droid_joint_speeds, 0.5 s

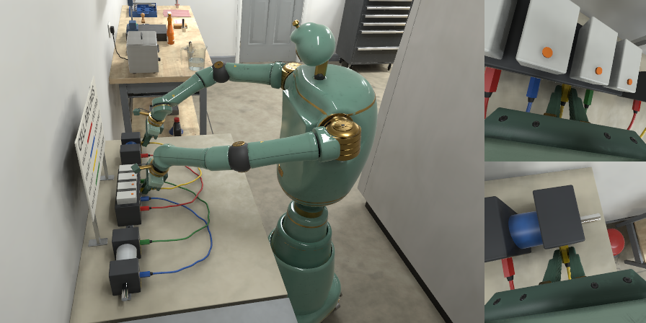R joints 92 35 -116 58 -115 56 -162, 664 -360 912, 41 -16 -90, 0 -99 17, 15. L joints 84 -3 -105 38 -105 50 -144, 664 -26 911, 41 -28 -87, 0 -95 31, 15. Torso joints 364. Base. Camera 588 1164 1843, -20 -80 -57, -98 20 5

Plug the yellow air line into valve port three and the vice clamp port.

[0.05, 0.10, -0.04, 0.21, -0.10, 0.01, 0.15, 1.00, 0.06, 0.13, -0.07, 0.32, -0.12, -0.03, 0.28, 1.00, 0.000, 0.002, 0.000, 0.002]
